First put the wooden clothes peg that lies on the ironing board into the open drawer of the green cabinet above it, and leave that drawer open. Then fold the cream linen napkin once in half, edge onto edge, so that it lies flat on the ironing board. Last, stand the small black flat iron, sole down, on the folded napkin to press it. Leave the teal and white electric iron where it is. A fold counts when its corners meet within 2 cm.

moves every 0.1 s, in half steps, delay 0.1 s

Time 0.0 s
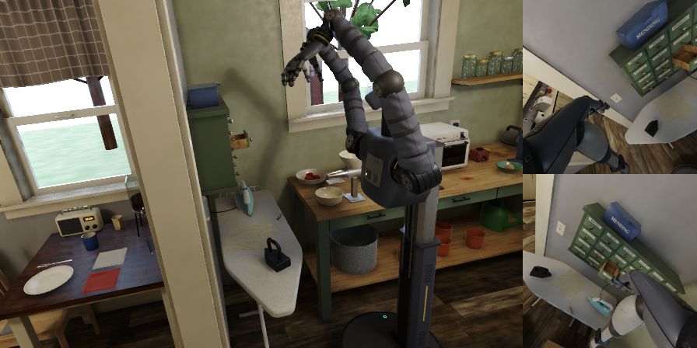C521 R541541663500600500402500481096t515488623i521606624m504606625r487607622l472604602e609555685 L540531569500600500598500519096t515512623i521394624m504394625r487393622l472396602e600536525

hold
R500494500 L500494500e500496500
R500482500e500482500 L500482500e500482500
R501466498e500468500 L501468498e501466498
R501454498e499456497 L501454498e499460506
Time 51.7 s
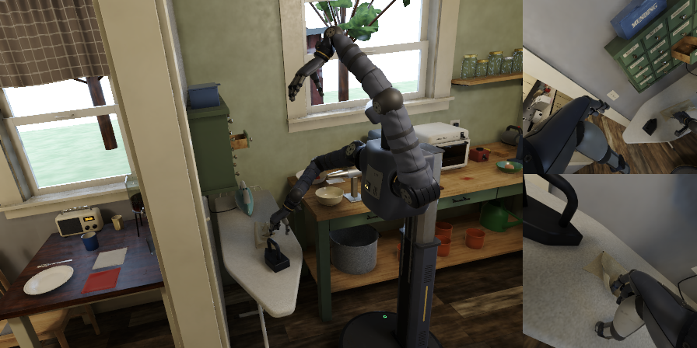C521 R503721619499600500402500482040t515509624i515584625m506544574r490540566l479539560e567660692 L540544568500600500598500519096t515512623i521394624m504394625r487393622l472396602e600549525

R503500541500486500500
R502500540498486499500
R502500540498486499500
R502500540500486500500
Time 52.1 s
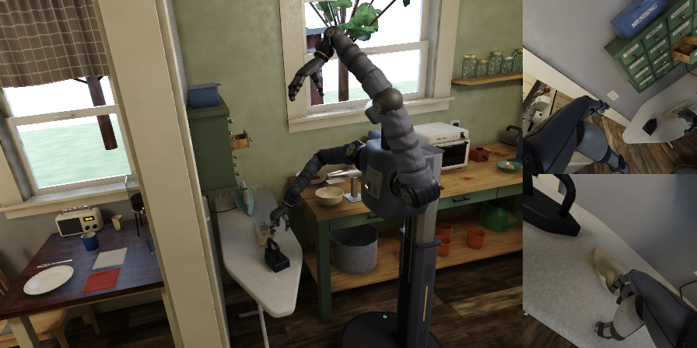C521 R503721628500600500404500472040t515509624i515584625m506544574r490540566l479539560e572652697 L540544569500600500598500519096t515512623i521394624m504394625r487393622l472396602e600549525

R500500539500486500500
R497500540500488500500
R496498542500488500500
R499500541500488500500
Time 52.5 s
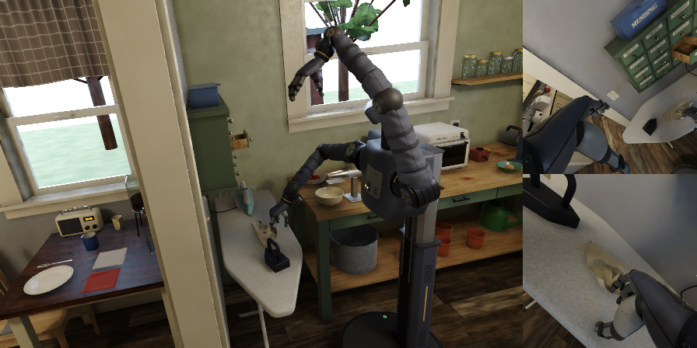C521 R503721637500600500407500462040t515509624i515584625m506544574r490540566l479539560e576645701 L540544569500600500598500519096t515512623i521394624m504394625r487393622l472396602e600549525

R499500541500488500500
R500500539501488498500
R497500540500490500500
R497500540500490500500
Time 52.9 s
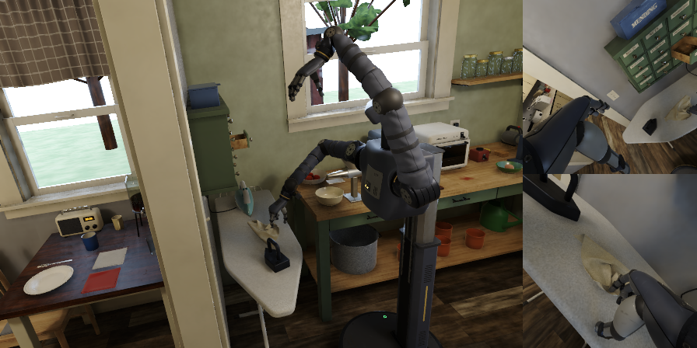C521 R503721645500600500411500454040t515509624i515584625m506544574r490540566l479539560e579639703 L540544569500600500598500519096t515512623i521394624m504394625r487393622l472396602e600549525

R499500541500492500500
R499498541500494500500
R500498539500494500500
R500500539500494500500
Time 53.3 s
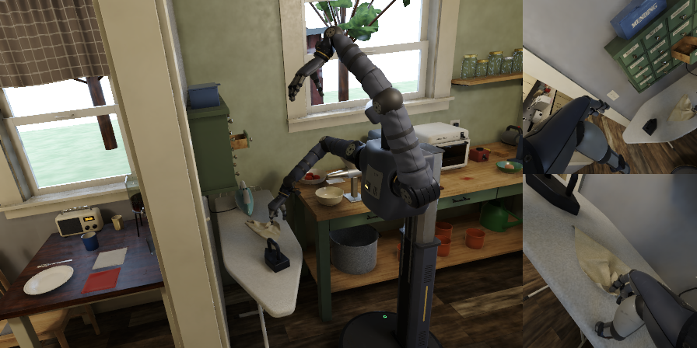C521 R503721654500600500414500449040t515509624i515584625m506544574r490540566l479539560e582635705 L540544569500600500598500519096t515512623i521394624m504394625r487393622l472396602e600549525

R499498541500494500500
R499492541500494500500
R499466530500494500500
R502442516
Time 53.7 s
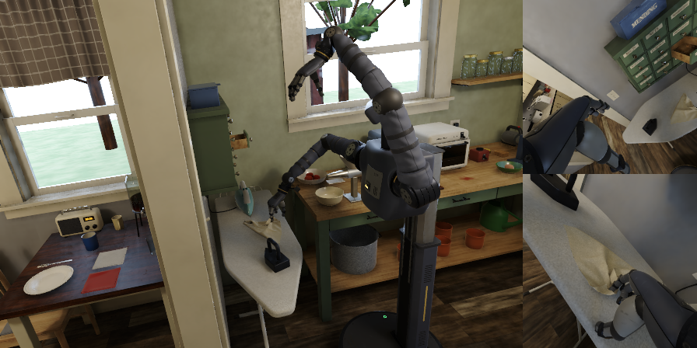C521 R502720663500600500416500445040t515509624i515584625m506544574r490540566l479539560e584632706 L540544569500600500598500519096t515512623i521394624m504394625r487393622l472396602e600549525

R499442506
R500458500
R501478498
hold
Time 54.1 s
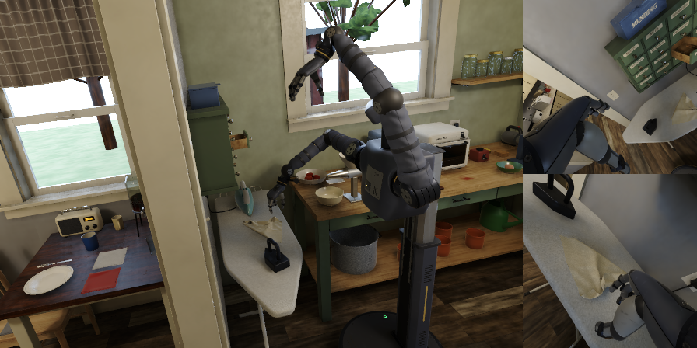C521 R502709664500600500417500445040t515509624i515584625m506544574r490540566l479539560e587626707 L541544568500600500598500519096t515512623i521394624m504394625r487393622l472396602e600549525

R500500500
hold
Rt500504500i500495500
Rt500512500i500487500
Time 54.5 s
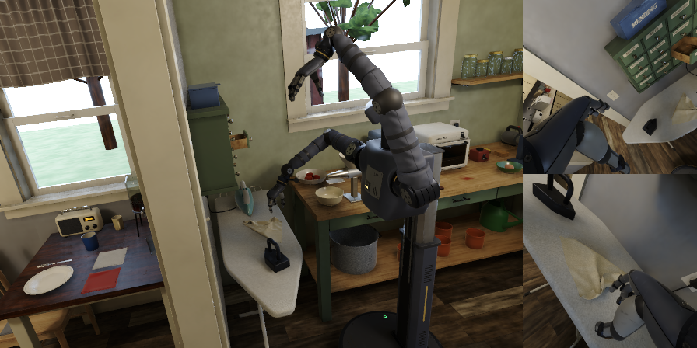C521 R502709664500600500417500445040t515509624i515584625m506544574r490540566l479539560e587626707 L540544569500600500598500519096t515512623i521394624m504394625r487393622l472396602e600549525

Ri500487500
Rt500510500i500488500
Rt500508500i500496500
Rt500502500i500497500
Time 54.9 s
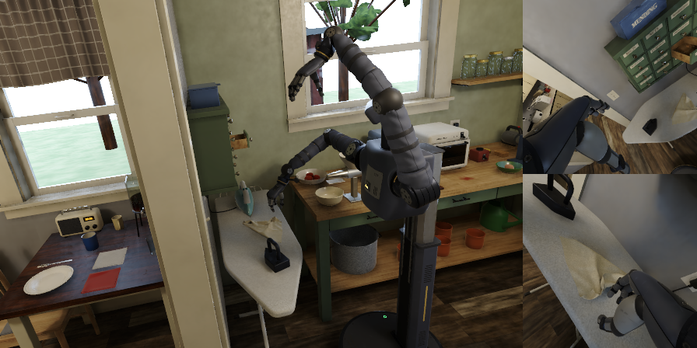C521 R502709664500600500417500445020t515521624i515569625m506544574r490540566l479539560e587626707 L540544569500600500598500519096t515512623i521394624m504394625r487393622l472396602e600549525

Rt500503500
Ri500498500
Rt500506499i500494499m500500498r500500498l500501498
Rt500502500i500499500m499500500r499500500l501500500
Rt500506499i500496499m500500499r500500499l500500499
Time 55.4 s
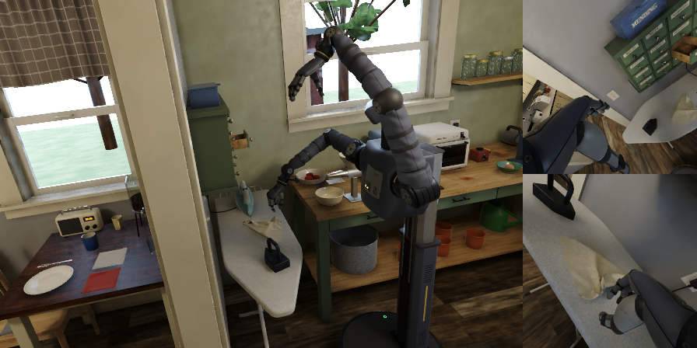C521 R502709664500600500417500445013t515527624i516565625m506544573r490540565l478539559e587626707 L540544569500600500598500519096t515512623i521394624m504394625r487393622l472396602e600549525

Rt500499501i500502501m500500501r500500501l500500501
R501500498500498500500t500499500
R500502491500488500500
R498504484500478500500
R496506479500470500500t500499500i499500500
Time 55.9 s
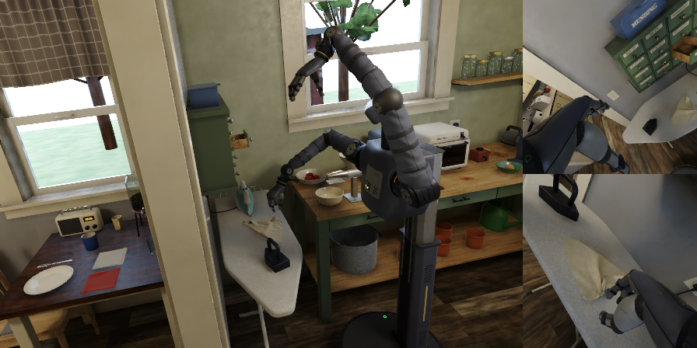C521 R502709663500600500420500440013t515527624i516567626m506543574r490540566l478539560e587627707 L541544569500600500598500519096t515512623i521394624m504394625r487393622l472396602e600549525

R496508474500466500500
R496514474500464500500
R497522477500468500500
R499534487500482500500
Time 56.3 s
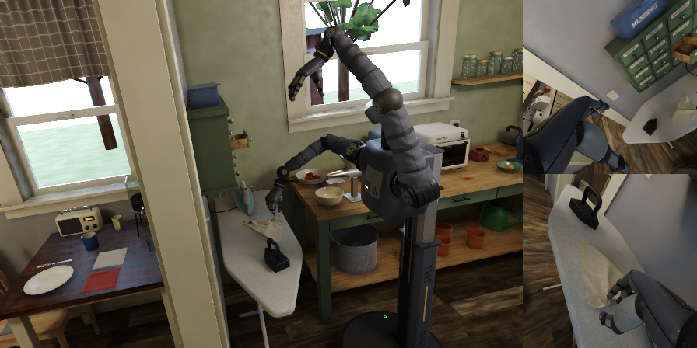C521 R502712658500600500438500422014t515526624i515567626m506543574r490540566l478539560e583632705 L540544569500600500598500519096t515512623i521394624m504394625r487393622l472396602e600549525

R501542494500494500500
R501538498500498500500
R500530500
R500524500
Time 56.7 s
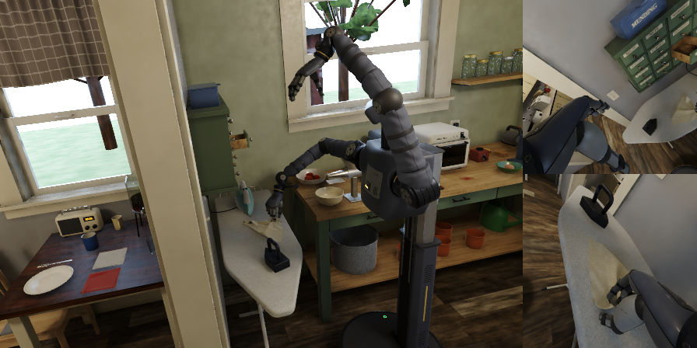C521 R501719657500600500442500418014t515526624i515567626m506543574r490540566l478539560e580637704 L540544569500600500598500519096t515512623i521394624m504394625r487393622l472396602e600549525

R500520500
R500512500
hold
Ri500502500
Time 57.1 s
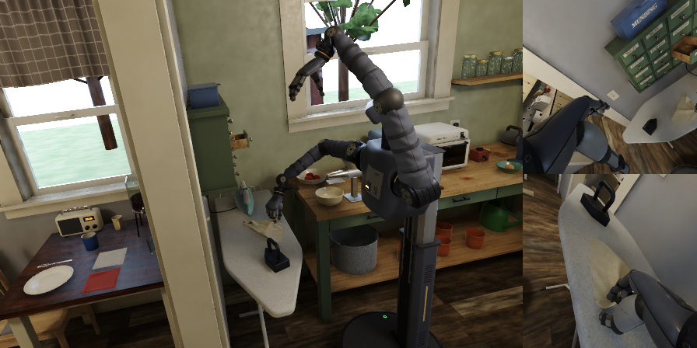C521 R501722656499600500442499418014t515526624i515566625m506543574r490540566l478539560e579639703 L541544568500600500598500519096t515512623i521394624m504394625r487393622l472396602e600549525

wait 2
Rt500504500i500497500
hold
Ri500496500
Rt500506500i500495500
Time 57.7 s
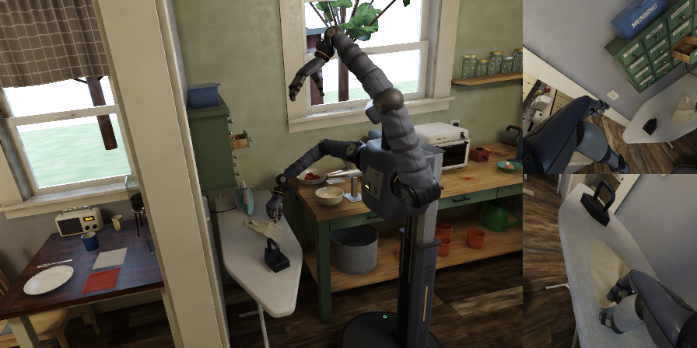C521 R501722657499600500442500418013t515527625i515566625m506544574r490540566l478539560e579639703 L541544568500600500598500519096t515512623i521394624m504394625r487393622l472396602e600549525

hold
Rt500505500i501494500
Rt500506500i501493500
Rt500506500i501493500
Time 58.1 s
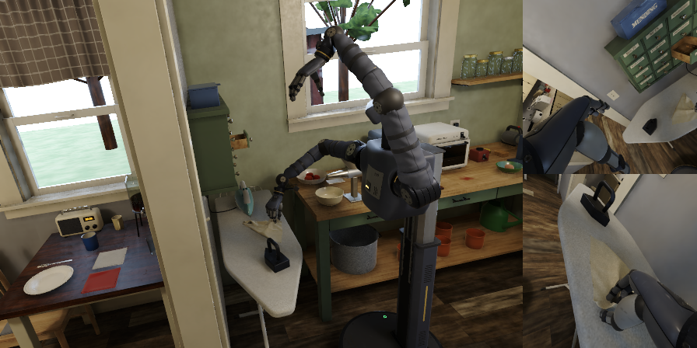C521 R501722656499600500442499418007t515531625i515564626m506544574r490540566l478539560e579639703 L541544568500600500598500520096t515512623i521394624m504394625r487393622l472396602e600549525

Rt500505499i501492499
Rt500506500i501491499
Ri501490499
Rt500504500
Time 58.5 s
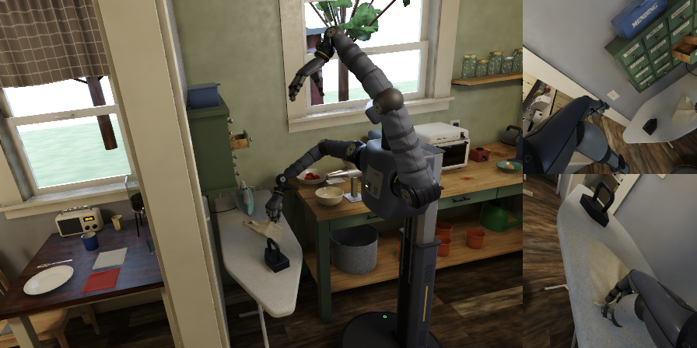C521 R501722656499600499442499418000t515538625i515560627m506544574r490540566l478539560e579639703 L541544568500600500598500520096t515512623i521394624m504394625r487393622l472396602e600549525

Rt500506500i502488498
Rt500506500i502489497
Ri501495499
Rt500504498i501490497
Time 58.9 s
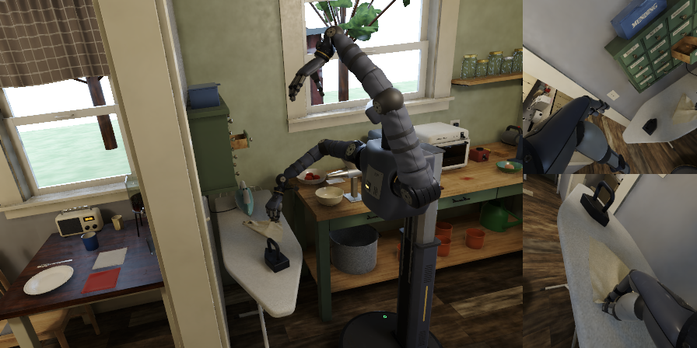C521 R501722656499600500442499418000t515543625i516556627m506544574r490540566l478539560e579639703 L541544568500600500598500519096t515512623i521394624m504394625r487393622l472396602e600549525

Rt500510496i502483494m500500497r500500498l501500498
Rt501512495i503481493r500500497
Rt501513496m500500497l501500497
Rm500500497r500500497
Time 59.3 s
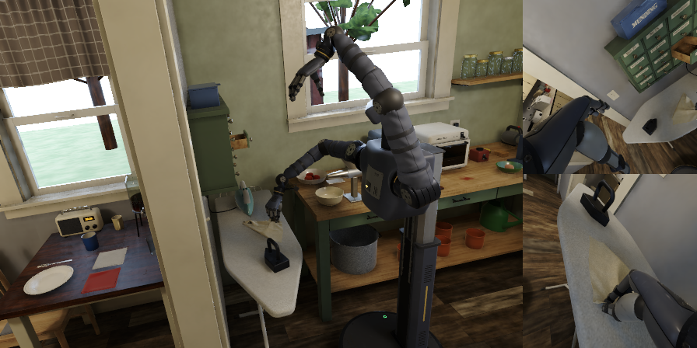C521 R501722656499600500442500418000t515542625i516555626m506544571r490540564l479539558e579639703 L541544568500600500598500519096t515512623i521394624m504394625r487393622l472396602e600549525

Rm500500497r500500497l501500497
Rm500500497
Rm500500497r500500497l500500498
R503508503m500500497l500500498
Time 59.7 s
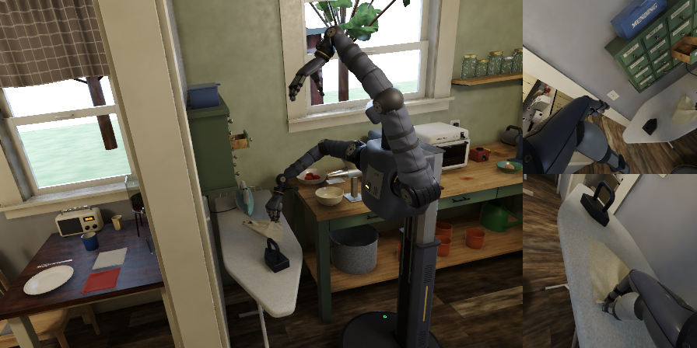C521 R501722656499600500442499418000t515543625i516556627m506544568r490540561l479539555e579639703 L541544568500600500598500519096t515512623i521394624m504394625r487393622l472396602e600549525

R500494500m500500497r500501497l500500498
R494478495m500500497l500501498
R487460490
R486450487m500501498r499501499l500501499
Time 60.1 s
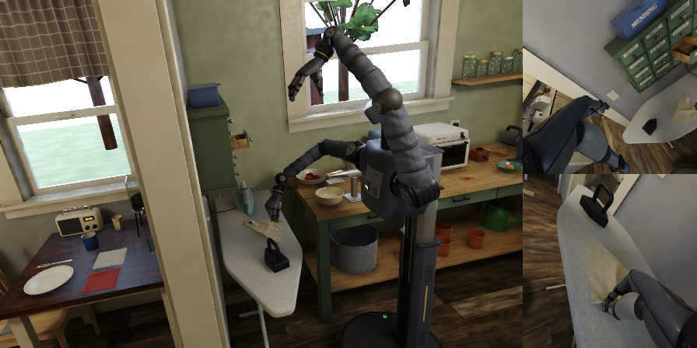C521 R500719656500600500442500418000t515542625i516555627m506544564r490541558l479540552e579639703 L540544569500600500598500519096t515512623i521394624m504394625r487393622l472396602e600549525

R480446480l500501499
R474448475r500501499
R465450471r500501499l500501499e476506489
R458450468e467510485
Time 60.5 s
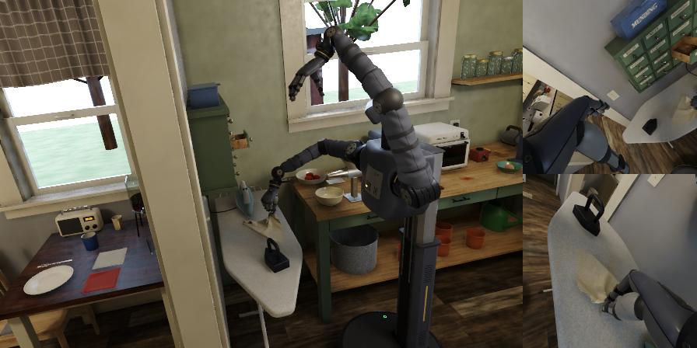C521 R495708651500600500442500418000t515542625i516555627m506545563r490542557l478541552e577638703 L541544568500600500598500520096t515512623i521394624m504394625r487393622l472396602e600549525

R453450463r500501499e461516480
R452454461e456522476
R448458459e450518471
R448466455
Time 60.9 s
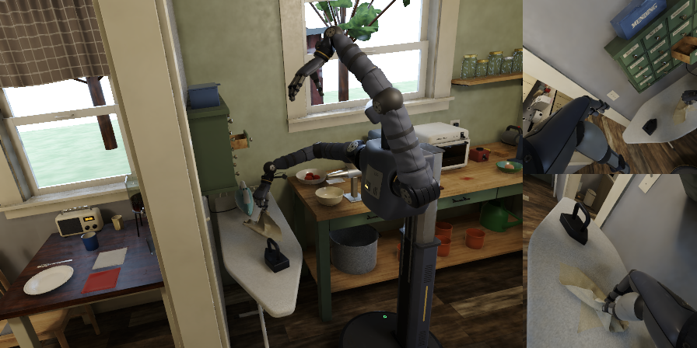C521 R485697644500600500442500418000t515542625i516555627m506545563r490542556l478542551e569641699 L540544569500600500598500519096t515512623i521394624m504394625r487393622l472396602e600549525

R450474455
R451484458
R450494455500502500500
R448502450500504500500
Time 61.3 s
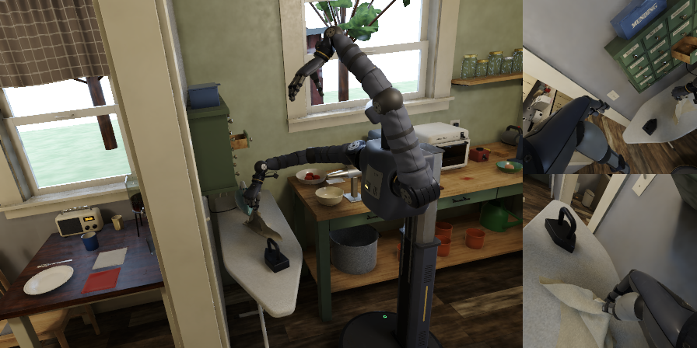C521 R474692634500600500442500418000t515542625i516555627m506545563r490543556l478542551e558645691 L540544569500600500598500520096t515512623i521394624m504394625r487393622l472396602e600549525

R447512447501506503500
R449522448501508503500
R451530449500508500500
R454534451500510500500
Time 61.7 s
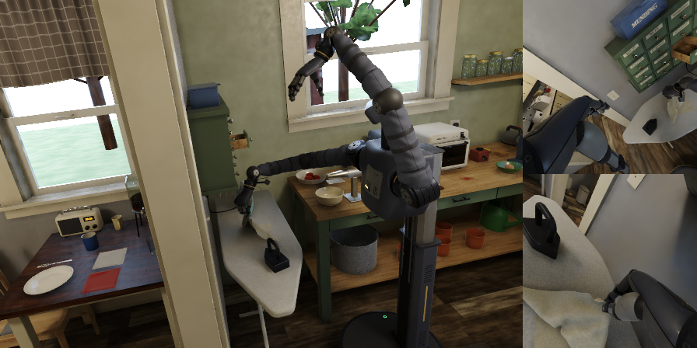C521 R463696623500600500438500421000t515542625i516555627m506545563r490543556l478542551e547649680 L540544569500600500598500520096t515512623i521394624m504394625r487393622l472396602e600549525

R460538453499510502500
R464540458501508503500
R469542462501506503500
R472544465499506502500
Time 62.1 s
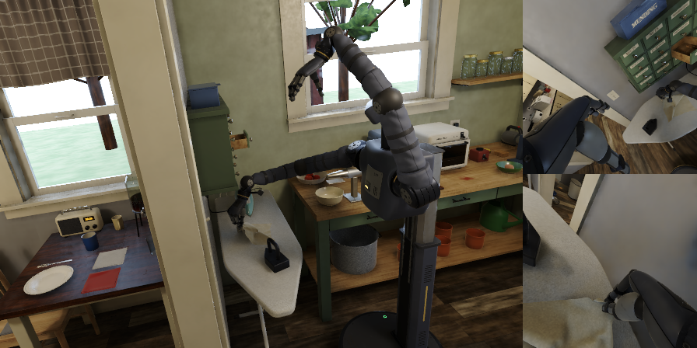C521 R454704614500600500434500425000t515542625i516555627m506545563r490543556l478542551e540653669 L540544569500600500598500519096t515512623i521394624m504394625r487393622l472396602e600549525

R475548469500506500500
R476544470
R480536476502504501500
R486526483
